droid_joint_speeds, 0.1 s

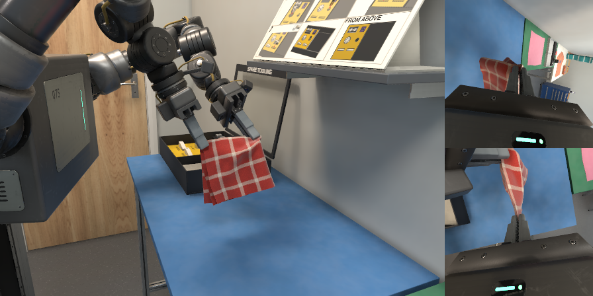R joints 140 0 -102 131 -66 10 26, 401 -27 240, 45 1 -89, 24 -96 12, 3. L joints 115 28 -100 125 -45 -19 23, 521 13 241, 49 -59 -64, 6 -72 70, 5. Torso joints 644. Base. Camera 373 -690 434, 10 95 -30, 99 -11 1

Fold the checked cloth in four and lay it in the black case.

[0.00, 0.00, 0.00, 0.01, 0.00, 0.00, 0.01, 1.00, 0.01, -0.01, 0.01, 0.02, -0.01, 0.00, 0.03, 0.96, 0.001, 0.000, 0.000, 0.00]
